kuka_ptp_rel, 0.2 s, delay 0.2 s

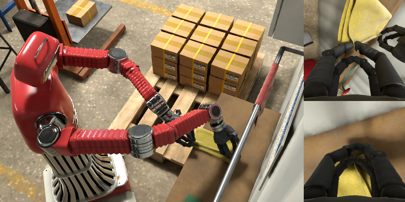R joints 107 27 -121 54 -110 75 6, 757 -437 41, 30 -60 -74, -89 -45 0, 0, tips 18 -2 147, 18 7 148, -18 7 147, -18 -8 147. L joints 84 -9 -84 68 -129 44 55, 600 -310 34, 44 -66 -61, 66 -22 72, 0, tips 20 6 148, 18 -7 148, -18 -5 148, -18 4 147. Torso joints 333. Camera 327 -979 1352, 11 58 -81, 96 -28 -8

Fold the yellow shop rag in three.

; hold
